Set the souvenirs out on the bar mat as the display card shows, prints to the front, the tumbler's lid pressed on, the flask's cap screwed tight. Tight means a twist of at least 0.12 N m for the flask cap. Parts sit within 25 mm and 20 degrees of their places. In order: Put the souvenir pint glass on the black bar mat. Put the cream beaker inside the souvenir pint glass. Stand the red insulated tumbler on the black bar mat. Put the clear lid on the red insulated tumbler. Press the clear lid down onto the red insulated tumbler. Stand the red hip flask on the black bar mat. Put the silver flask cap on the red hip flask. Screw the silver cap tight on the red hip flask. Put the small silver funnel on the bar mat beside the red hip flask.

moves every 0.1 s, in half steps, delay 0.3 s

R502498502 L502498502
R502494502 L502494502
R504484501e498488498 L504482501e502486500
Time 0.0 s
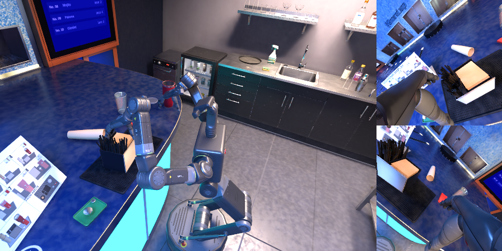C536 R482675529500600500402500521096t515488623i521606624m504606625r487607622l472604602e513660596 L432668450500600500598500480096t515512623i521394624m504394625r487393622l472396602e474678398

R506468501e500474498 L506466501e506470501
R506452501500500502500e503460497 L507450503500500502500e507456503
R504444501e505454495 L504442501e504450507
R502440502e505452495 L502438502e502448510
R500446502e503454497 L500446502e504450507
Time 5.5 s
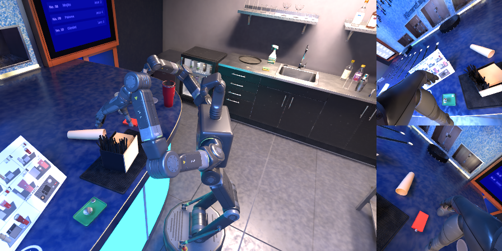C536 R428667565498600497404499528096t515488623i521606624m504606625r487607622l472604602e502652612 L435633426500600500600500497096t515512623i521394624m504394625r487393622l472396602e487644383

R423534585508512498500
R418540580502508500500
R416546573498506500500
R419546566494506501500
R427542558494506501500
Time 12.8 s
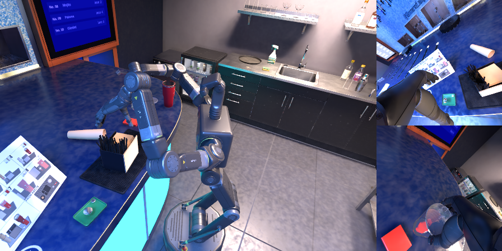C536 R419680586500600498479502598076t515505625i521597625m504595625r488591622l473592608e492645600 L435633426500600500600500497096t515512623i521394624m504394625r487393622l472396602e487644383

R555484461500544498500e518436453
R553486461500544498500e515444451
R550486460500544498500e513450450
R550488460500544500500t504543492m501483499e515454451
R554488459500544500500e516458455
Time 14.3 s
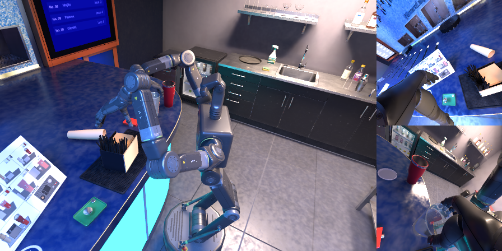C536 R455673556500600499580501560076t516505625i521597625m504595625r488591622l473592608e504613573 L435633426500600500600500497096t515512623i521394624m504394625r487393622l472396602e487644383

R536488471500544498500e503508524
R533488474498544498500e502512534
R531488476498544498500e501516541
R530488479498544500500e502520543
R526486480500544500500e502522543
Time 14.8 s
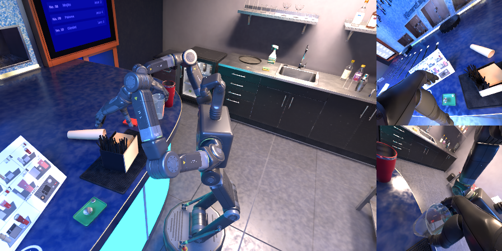C536 R464671548499600499596501528076t516505625i521597625m504595625r488591622l473592608e506613574 L435633426500600500600500497096t515512623i521394624m504394625r487393622l472396602e487644384

R525486482500544500500e502524543
R521486485500544498500e502526543
R520486487498544498500e504526544
R518484488500544498500e504528544
R516484488500544500500e506530544
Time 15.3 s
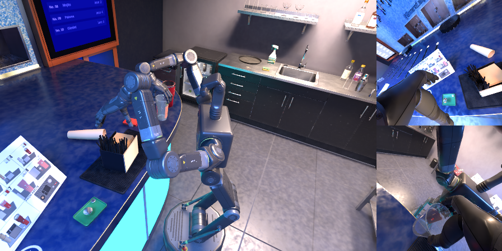C536 R470669543499600499600501492076t516505625i521597625m504595625r488591622l473592608e507617584 L435633426500600500600500497096t515512623i521394624m504394625r487393622l472396602e487644383

R516486488500544500500e506530542
R516486488500544500500e507530541
R515484486500544500500e507530539
R515484486500544500500t502543492i498476501e512526534
R515484486498544500500e516524533
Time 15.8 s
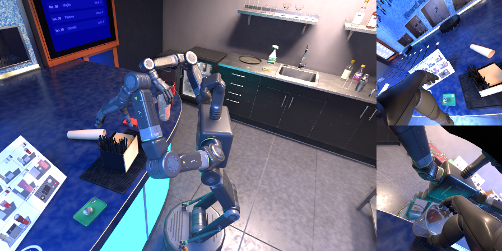C536 R473666539499600500590500457076t516505625i521597625m504595625r488591622l473592608e508624594 L435633426500600500600500497096t515512623i521394624m504394625r487393622l472396602e487644384

R516486488498542500500e521520530
R516486488498540500500e521518528
R516486490500536498500e518516523
R511488493500522498500e510512516
R506494499500510500500
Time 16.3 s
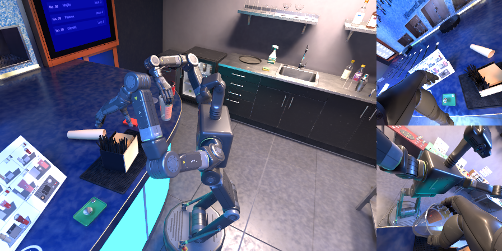C536 R476663536499600500569500428076t516505625i521596625m504595625r488591622l473592608e511630603 L435633426500600500600500497096t515512623i521394624m504394625r487393622l472396602e487644383

hold
hold
hold
hold
hold
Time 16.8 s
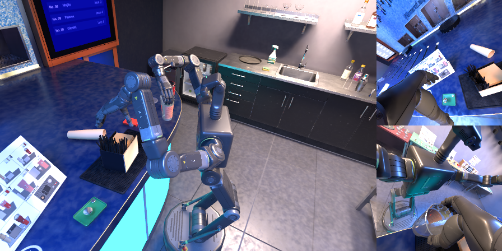C536 R478662535500600500556500417076t516505625i521596625m503595625r488591622l473592608e513632606 L435633426500600500600500497096t515512623i521394624m504394625r487393622l472396602e487644383

R504496501
Rt501543491
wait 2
B500501501
B503506511
R502498500 B507516529
B510527547
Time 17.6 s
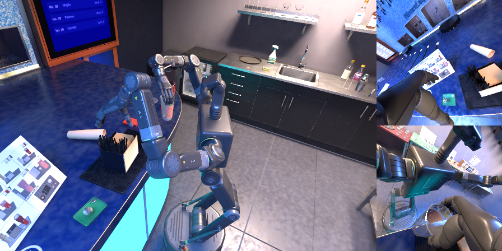C536 R478662535500600500556500417076t514505624i521596625m503595625r488591622l473592608e513632606 L435633426500600500600500497096t515512623i521394624m504394625r487393622l472396602e487644383

B512533557
B512534557
B510528546
B507518530
B504508515
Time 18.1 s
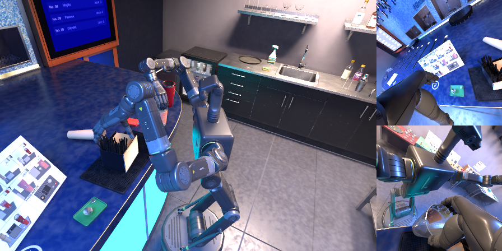C536 R468662515500600499567500426076t514505624i521596625m503595625r488591622l473592608e496632592 L441633401500600500599500511096t515512623i521394624m504394625r487393622l472396602e497644368

B506508518
B511516533
B516525550
B519530558
Rt504543492m502483499 B519529554
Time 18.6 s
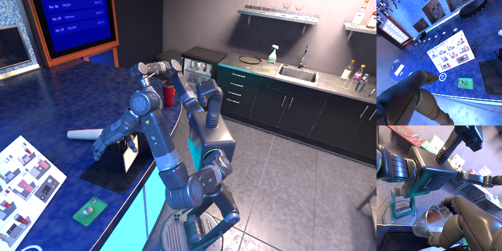C536 R463662501499600499574500433076t514505624i521596625m503595625r488591622l473592608e482633578 L448632386500600500598500520096t515512623i521394624m504394625r487393622l472396602e506643355

L501502487 B515523542
B508512523
B505506514
B509508522
B517516539
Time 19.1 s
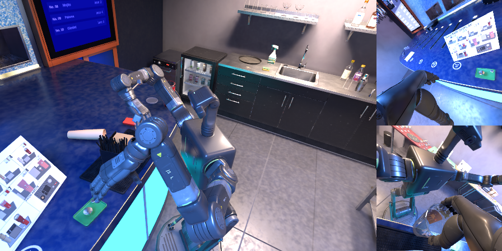C536 R453662466500600501585500447076t514505624i521596625m504595625r488591622l473592608e459632551 L457635349501600502593499538096t515512623i521394624m504394625r487393622l472396602e522644336

B523523553
B526526558
B524524552
B517517537
B507508517
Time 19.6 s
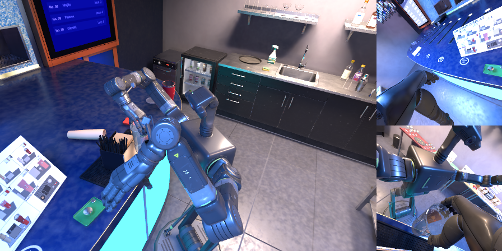C536 R449662454500600499591499458076t515505624i521596625m504595625r488591622l473592608e445632534 L468632338500600500587500548096t515512623i521394624m504394625r487393622l472396602e532644327

hold
hold
hold
hold
hold
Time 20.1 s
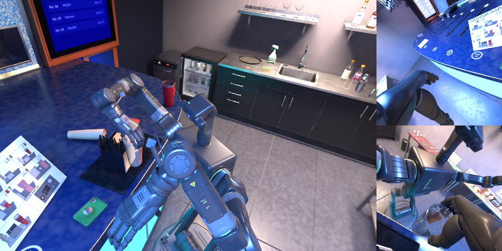C536 R447662437500600499594500466076t515505624i521596625m504595625r488591622l473592608e434633516 L476632324500600500583500556096t515512623i521394624m504394625r487393622l472396602e543643319

hold
hold
hold
hold
hold
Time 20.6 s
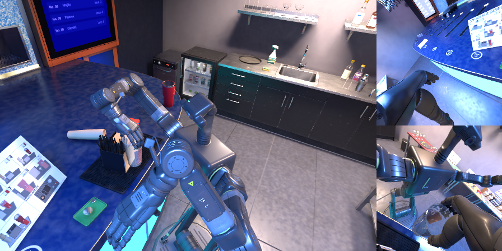C536 R446662436500600500594500466076t515505624i521596625m504595625r488591622l473592608e434632514 L475633322500600501583499556096t515512623i521394624m504394625r487393622l472396602e543644319

hold
R475520498500498500500
R448542498500496500500
R421558498
R409560498498500502500
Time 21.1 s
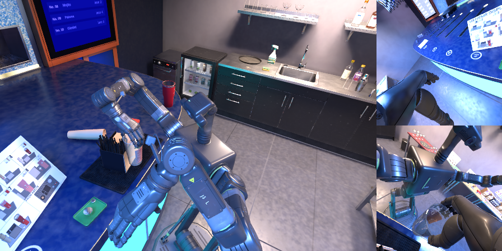C536 R446662437500600499594500466076t515505624i521596625m504595625r488591622l473592608e434632515 L475633324500600500583500556096t515512623i521394624m504394625r487393622l472396602e542644319

R405562497498504502500
R409564498498506502500
R421564504e479526488
R434564509e484524493
R455560510
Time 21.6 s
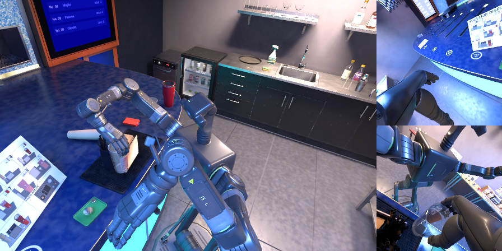C536 R427677436500600499594500466076t515505624i521596625m504595625r488591622l473592608e428639513 L475633323500600501583500556096t515512623i521394624m504394625r487393622l472396602e542644319

R473554508
R487544505
R495536503
R500528502
R502522502
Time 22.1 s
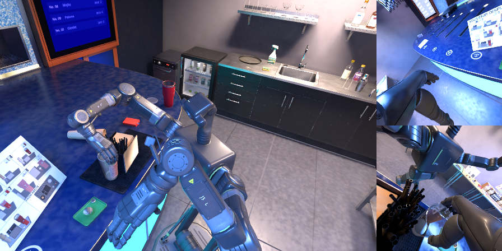C536 R414692437499600499594500465076t515505624i521596625m504595625r488591622l473592608e424645511 L475633323500600501583500556096t515512623i521394624m504394625r487393622l472396602e543644319

R502516500t504543492m500484499
R502510500
R502504500e494512501
Re494514501
R502498502
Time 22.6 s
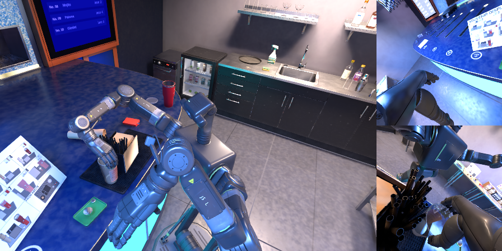C536 R413699437499600499594501465076t515505624i521596625m504595625r488591622l473592608e422649512 L475633323500600501583500556096t515512623i521394624m504394625r487393622l472396602e543644319

hold
hold
R502498502t502533496i499482502m501488500l500499501
Rt500511500i500494501m501496500l500500501
Rt500499500i500501500m500501500r500501500l500501500
Rt500499500i500501500m500501500r500502500
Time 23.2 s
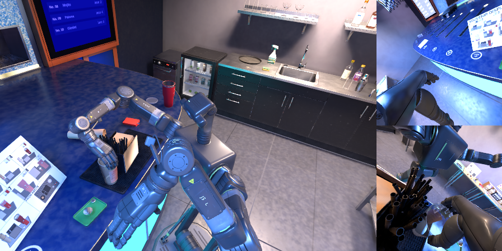C536 R413700437499600498594501465076t516505624i520596625m503595625r488591622l473592608e421651512 L475633323500600501583500556096t515512623i521394624m504394625r487393622l472396602e543644319

Rt500499500i500501500m500502500r500503500l500503499
Rt500499500i500501500m500502500r500503500l500503499
Rt500495500i500503501m500506500r500506500l500506497
Rt500487499i500504500m500509500r500509500l500508496
Rt500486498i500504499m501508500r500512500l499510495
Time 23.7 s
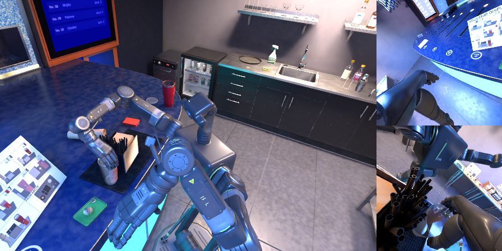C536 R413700437499600498594500465082t516501624i521599625m503597625r488593622l473594608e421651512 L475633323500600501583500556096t515512623i521394624m504394625r487393622l472396602e542644319

Rt500491498i500504498
Ri500504498
Rt499500500i500502500
Rt500501501i500499501
hold
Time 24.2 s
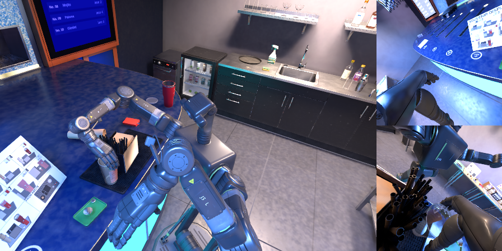C536 R413700437499600498594500465096t515487623i521606624m504606626r488606622l472604602e421651512 L475633323500600501583500556096t515512623i521394624m504394625r487393622l472396602e542644319

hold
R502498500
hold
hold
hold
hold
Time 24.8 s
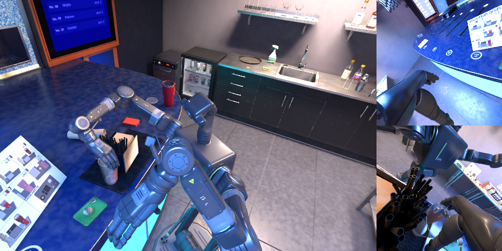C536 R413700437499600498594500465096t516488623i521606624m504606626r488607622l472605602e421651512 L475633323500600501583500556096t515512623i521394624m504394625r487393622l472396602e542644319

R502494502
R503480503
R503460503i501499501
R501438504496502501500
R497422503492504500500
R486410503482510500500i500501500
R476410503471516500500
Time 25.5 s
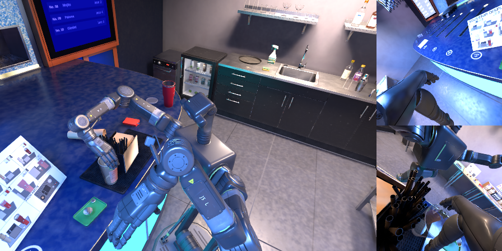C536 R413697437499600498594500465096t516488623i521606624m504606626r488607622l472605602e422650512 L475633323500600501583500556096t515512623i521394624m504394625r487393622l472396602e542644319

R468418505463520500500
R464430506461520501500
R466440512461522501500
R470448521464522502500
R474458541464522502500
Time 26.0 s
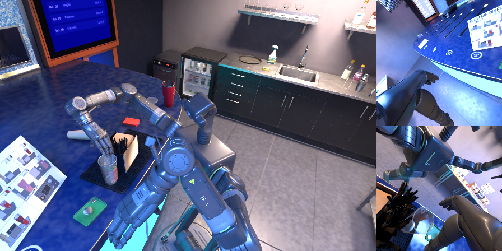C536 R409678437498598482590494457096t515488623i522605624m504606626r488607622l472605602e425648516 L475633323500600501583500556096t515512623i521394624m504394625r487393622l472396602e543644319

R477470563464522504500e534546578
R478486591466524504500
R481500613468526505500
R486514624472524504500
R491522623477522505500
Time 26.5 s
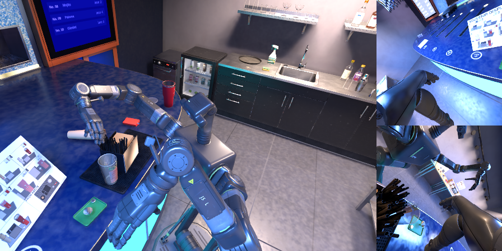C536 R400666443491588454581480445096t515488623i522605624m504606626r488607622l472605602e429655529 L475633323500600501583499556096t515512623i521394624m504394625r487393622l472396602e542644319

R493530621483518506500
R492532619485518506500
R491538613489520505500
R491542611491524504500e551580527
R491548605497526505500e547580518
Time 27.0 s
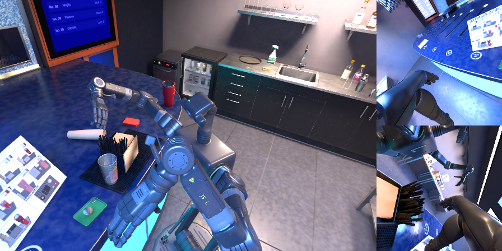C536 R396669471476575438571470436096t515488623i522605624m504606626r488607622l472605602e443677549 L475633324500600500583500556096t515512623i521394624m504394625r487393622l472396602e543644319

R490554601501528504500
R486562591507532505500
R484568584511536504500
R485570567517538502500
R485568553521538501500e543536507
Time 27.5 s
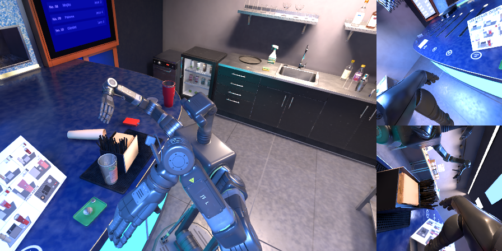C536 R393680497461570440559468426096t515488623i522605624m504606626r488607622l472605602e455695555 L475633324500600500583500556096t515512623i521394624m504394625r487393622l472396602e542644319

R485568540525538500500e540534503
R485566534525536500500e538528504
R487564532523534501500e538522506
R488558529520532499500e536520504
R491548525518526500500
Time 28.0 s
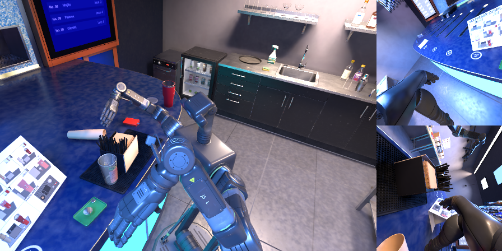C536 R388697515445575464534480408096t515488623i522605624m504606626r488607622l472605602e466706557 L476633324500600500583500556096t515512623i521394624m504394625r487393622l472396602e543644319

R492540518515522501500
R495530513513516501500
R496522511508512500500
R499512504506508501500
R500506500502504500500
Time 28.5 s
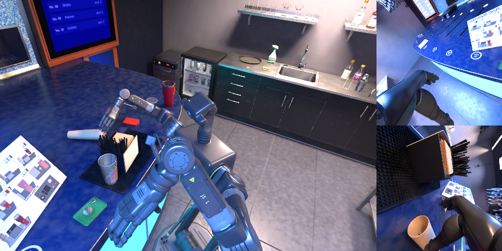C536 R385710523439579490511496401096t515488623i522605624m504606626r488607622l472605602e474710558 L476633324500600500583500556096t515512623i521394624m504394625r487393622l472396602e542644319

R500500498
hold
hold
hold
hold
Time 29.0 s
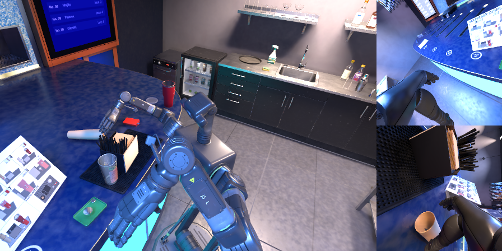C536 R385714525439579498504500400096t515488623i522605624m504606626r488607622l472605602e476710558 L476633324500600500583500556096t515512623i521394624m504394625r487393622l472396602e542644319

hold
R499496494
hold
hold
R501498496
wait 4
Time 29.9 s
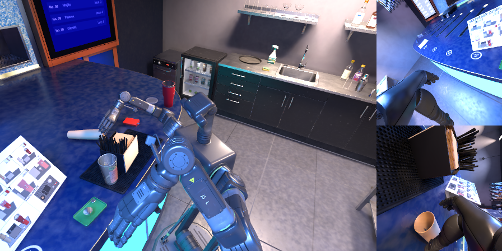C536 R384714524439579497504500400096t515488623i522605624m504606626r488607622l472605602e475710558 L475633324500600500583500556096t515512623i521394624m504394625r487393622l472396602e542644319

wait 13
R483522496t500504501i499496501m500498500r500498500l500498501e491504496
R466544494t500505502m500499500r500495500l500496502e487504495
R457556493t500510503i500494502m500498500e485502495
R462550494t499501500i500499500r500499500l500501500e487500497
R468540495t499502500i500498500m500499500r500499500l500500501e487500497
R474532496t500507501i500495501m500498500e487500497
R481522496t500517503i500493501m500496501r500499500
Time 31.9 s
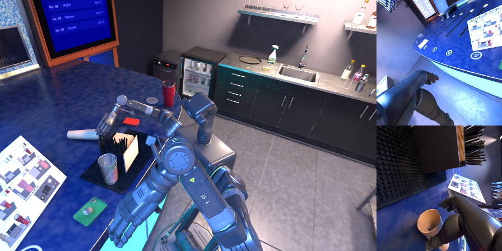C536 R378722524439579497504500400093t516495625i521601626m504605625r488602622l472601604e474711557 L475633324500600500583500556096t515512623i521394624m504394625r487393622l472396602e543644319

R487516497t500518502i500495500m500495500
R493508497t500491498i500510497m500499499
R498508498t501492498m500502499r500497500l500499500
Rt502497499i500508498m500501500
Rt500494499i501506498r500501500l500502499
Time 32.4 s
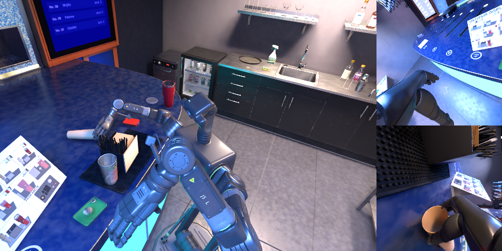C536 R373728523439579497504500400075t514505627i521591628m504600626r488602622l472600605e471710557 L476633324500600500583500556096t515512623i521394624m504394625r487393622l472396602e542644319

hold
hold
hold
hold
Rt500502500m500498500r500498500l500498501
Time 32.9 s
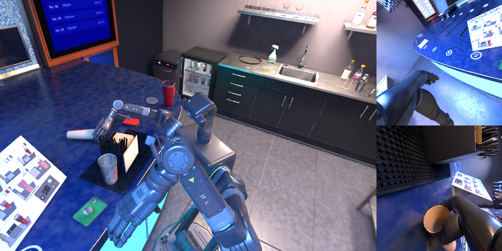C536 R373729523439579497504500400090t515493625i521596627m504601625r488602622l472600605e471710557 L475633324500600500583500556096t515512623i521394624m504394625r487393622l472396602e542644319

Rt500504500i500503499m500495500r500496500l500496502
Rt500504500r500496500l500496502
Rt500504500m500495500r500496500l500496502
Rt500504500m500495500r500496500l500496502
Rt500504500i500504498m500495500r500496500l500496502
Rt500504500i500508498m500495500r500496500l500496502
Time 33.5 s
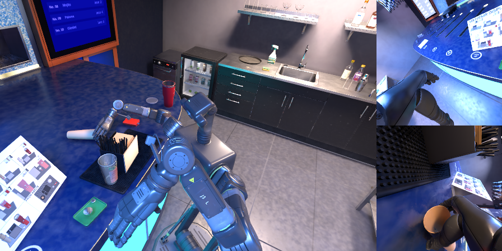C536 R373729523439579497504500400085t515496625i521596627m504597625r488598622l472597606e471710557 L475633324500600500583500556096t515512623i521394624m504394625r487393622l472396602e542644319

Rt500504500m500495500r500496500l500496501
Ri500507498m500495500r500495500l500495501
Rt500503500m500495500r500495500l500495500
Rt500503500m500495500r500495500l500495500
Rt500503500m500495500r500495500l500495500
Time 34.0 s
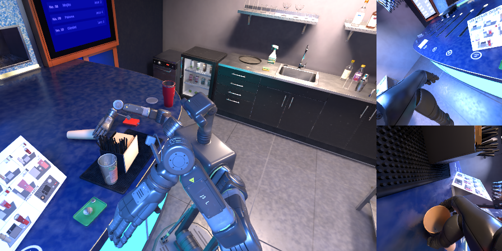C536 R373729523439579497504500400078t515502625i521601626m504590625r488592622l472590609e471710557 L475633324500600500583500556096t515512623i521394624m504394625r487393622l472396602e542644319

Rt500500499m499500500r500495500l500495500
Rt500506500i500497501m500499500r500503500l500508499
Rt500514500i500493502m500497499
Rt501520500i500490503m500494499
Rt500517499m500492499
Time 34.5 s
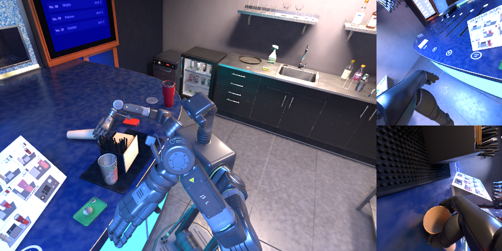C536 R373729523439579497504500400074t515505624i521603625m504585626r488585622l472582609e471710557 L475633324500600500583500556096t515512623i521394624m504394625r487393622l472396602e542644319

Rt500515498i500492501m500487498r500498500l500498501
Ri500494501
Rt500517498i500496500
Rt500520498i500499500m501491499
hold
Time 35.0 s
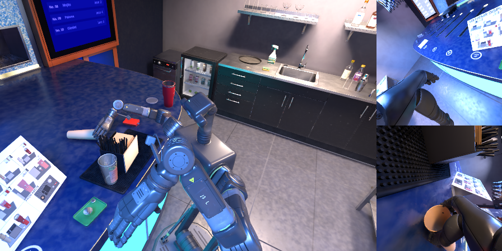C536 R373729523439579497504500400066t516510625i521595627m504586625r488589622l472591608e471710557 L475633324500600500583500556096t515512623i521394624m504394625r487393622l472396602e542644319

R499486496
R499468496
R503446497498500498500
R514428497495502497500e490488500
R529412493488508492500e496494501
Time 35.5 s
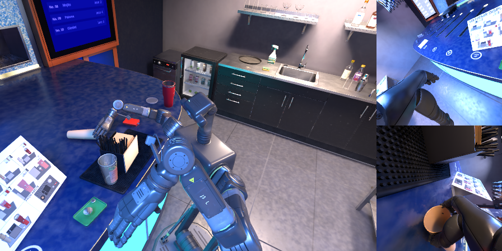C536 R373729523439579497504500400065t515508624i521593628m504585625r488587622l472589609e471710557 L475633324500600500583500556096t515512623i521394624m504394625r487393622l472396602e542644319

R551400488478514486500e504500501
R569402486473516482500e513504503
R576402484469518480500e515506503
R578406484468518479500e513506501
R578408484466518477500e511504502
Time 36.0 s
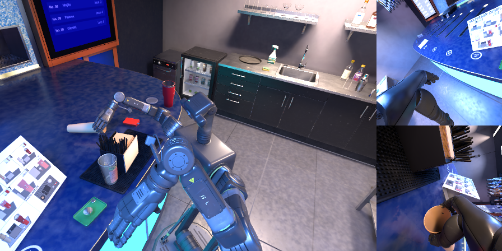C536 R377712522443582494500492400065t515508624i521593628m505585626r488587622l472589609e469708557 L475633324500600500583500556096t515512623i521394624m504394625r487393622l472396602e543644319

R577406478466518477500e506500501
R575406468468516479500e500496502
R573404459470514478500e492490502
R569408451473510480500e486484503
R567410444473506482500e482480502
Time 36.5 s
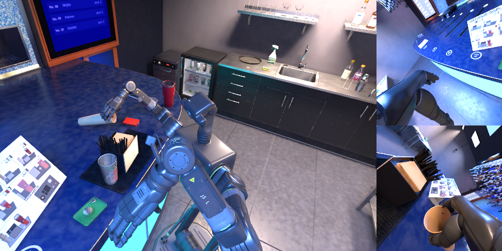C536 R396690518455587479482468407065t515508624i521593628m505585626r488587622l472589609e472709558 L476633324500600500583500556096t515512623i521394624m504394625r487393622l472396602e542644319

R563414436476504483500e478476501
R562416428476502483500e473470500
R558420421478500485500i500500499e465464498
R551430427483498488500e485456507
R538446440488496491500e517446519
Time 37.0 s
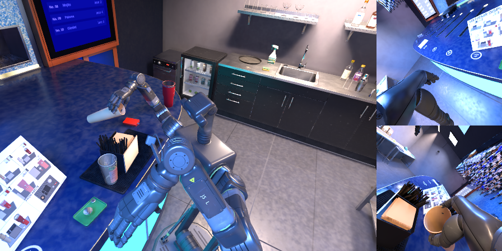C536 R413669506467587463468452418065t515508624i521593628m505585626r488587622l472589609e469705558 L476633324500600500583500556096t515512623i521394624m504394625r487393622l472396602e542644319

R524460453490496494500e543440525
R521464458491496496500e549440524
R521464456491496496500e548436520
R523460448490496494500e545426516
R524454435490494492500e546414512
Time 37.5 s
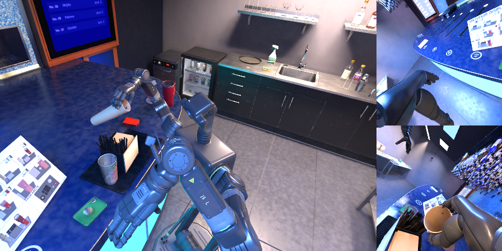C536 R424655492476584452464446424065t515509624i521593628m504585626r488587622l472589609e469693561 L475633324500600501583500556096t515512623i521394624m504394625r487393622l472396602e542644319

R528450424490492490500e542402505
R526448416491492488500e532392495
R524448408490490484500e519390485
R515448404493488477500e498386474
R504452403495486470500e479386462
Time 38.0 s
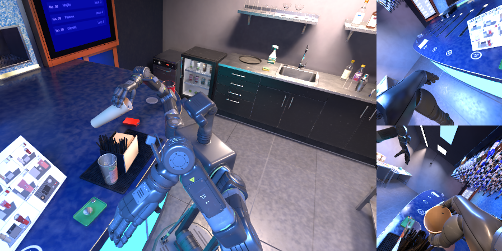C536 R430644478483581444464442427065t515509624i521593628m504585626r488587622l472589609e479675564 L476633324500600500583500556096t515512623i521394624m504394625r487393622l472396602e542644319

R490466410500484465500e468390452
R478482421504484462500e467398444
R465496438508484461500e466406440
R460506452511484460500e465414436
R454512461514486462500e462422431
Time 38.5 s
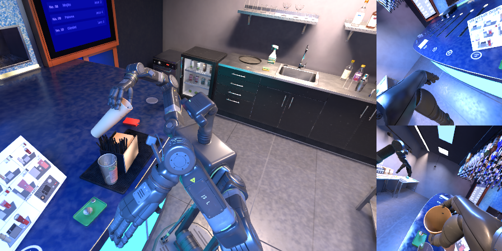C536 R434633456505581441461448425065t515509624i521594628m504585626r488587622l472589609e478647557 L476633324500600500583500556096t515512623i521394624m504394625r487393622l472396602e542644319

R453518466516486461500e453436429
R452520470516486463500e440454428
R453522472516484463500
R453522474514486464500
R457522475513488466500
